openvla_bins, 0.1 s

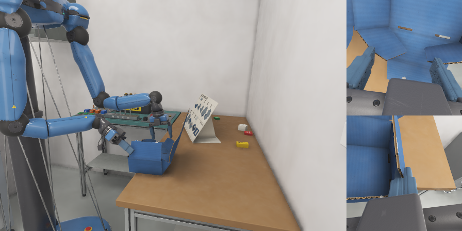R -192 161 950, 77 60 -23, -15 -19 -97, 2. L -63 119 1184, 15 96 22, -97 11 22, 92. Base. Camera 507, 3 -97 -25

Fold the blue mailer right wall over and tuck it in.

128 128 128 128 128 128 0 128 129 129 128 125 132 231 128 128 128
